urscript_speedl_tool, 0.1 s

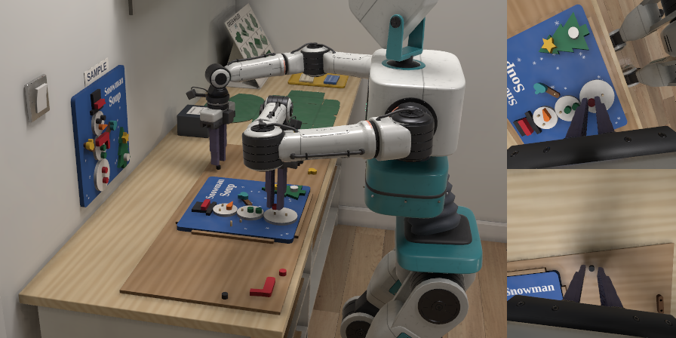R -95 859 2036, 0 100 0, 46 0 89, 28. L 67 840 1701, 0 100 0, 89 0 -46, 16. Base. Camera 1701, 0 40 92, 100 -1 0

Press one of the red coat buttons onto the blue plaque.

speedl(in_tool([0.005, -0.001, 0.052, 0.00, 0.00, 0.00]), a=5) # right
rq_move(199) # right
speedl(in_tool([0.000, 0.002, 0.037, 0.00, 0.00, 0.00]), a=5) # left
rq_move(238) # left
set_base([0.000, 0.000, 0.00])
